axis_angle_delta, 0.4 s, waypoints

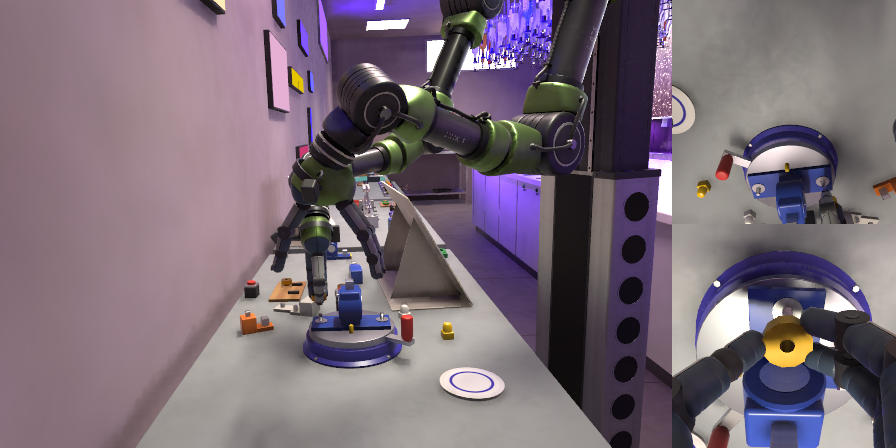R 567 78 110, 0 0 -100, -15 -99 0, 19, tips 0 -19 144, 12 18 146, -12 18 146. L 600 320 233, 0 0 -100, 86 -50 0, 126, tips 0 75 145, 12 -74 147, -12 -74 147. Base. Camera 743 989 415, -23 -96 -18, -97 24 -4

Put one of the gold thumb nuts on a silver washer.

right position: 0.0 -0.1 -0.3; gripper: 0.5; thumb: 0.0 1.3 -0.5; index: 0.0 -1.1 -0.4; middle: 0.0 -1.1 -0.4
left position: 0.0 0.0 0.0; rotation: 0.97 0.23 -0.07 0.1
base: 0.0 0.0 0.0
